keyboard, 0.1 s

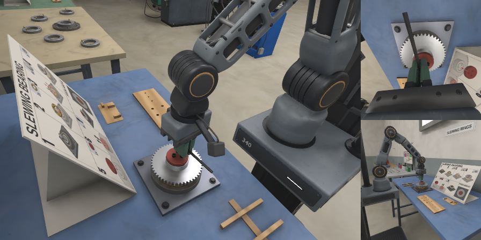R 37 370 350, 0 100 0, -76 0 -65, 5. Base. Camera 482, 5 63 77, 100 -8 0

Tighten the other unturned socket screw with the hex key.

> r1 e2 x4
